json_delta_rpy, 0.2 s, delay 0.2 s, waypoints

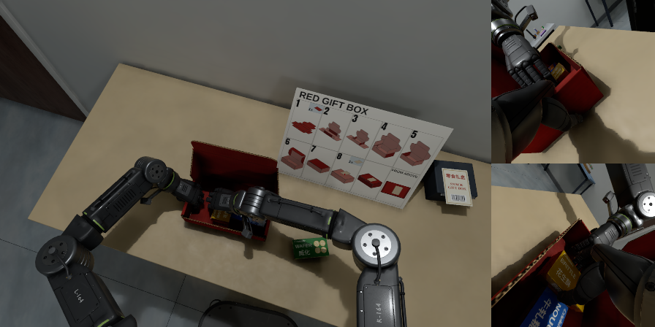R 474 165 42, 17 2 -98, 1 100 2, 49, tips 13 9 105, 18 70 105, 3 71 106, -11 69 102, -23 67 91. L 473 271 14, -1 0 -100, 10 99 0, 3, tips 13 -32 104, 18 -48 104, 4 -48 103, -11 -48 103, -23 -48 92. Base. Camera 220 43 1027, 38 8 -92, 21 -98 0

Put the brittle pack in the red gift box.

{"right": {"position": {"x": 0.3, "y": 0.8, "z": -9.6}, "grip": 0.43, "thumb": {"thumb_x": 0.6, "thumb_y": 14.1, "thumb_z": -1.2}, "index": {"index_x": -0.3, "index_y": -8.5, "index_z": 0.1}, "middle": {"middle_x": 0.1, "middle_y": -4.6, "middle_z": -0.6}, "ring": {"ring_x": 0.5, "ring_y": -0.3, "ring_z": -0.1}, "little": {"little_x": 0.1, "little_y": 0.6, "little_z": 0.0}}, "left": {"position": {"x": -0.1, "y": -0.6, "z": 0.1}, "rotation": {"roll": -0.1, "pitch": 0.0, "yaw": 0.8}, "grip": 0.00, "thumb": {"thumb_x": 3.8, "thumb_y": -28.1, "thumb_z": -15.0}, "index": {"index_x": -1.8, "index_y": 19.0, "index_z": -10.0}, "middle": {"middle_x": 0.0, "middle_y": 8.0, "middle_z": -4.0}, "ring": {"ring_x": 0.0, "ring_y": 1.0, "ring_z": 0.0}, "little": {"little_x": 0.1, "little_y": 0.1, "little_z": 0.0}}, "base": {"forward": 0.1, "left": -0.7, "turn_left": 0.0}}
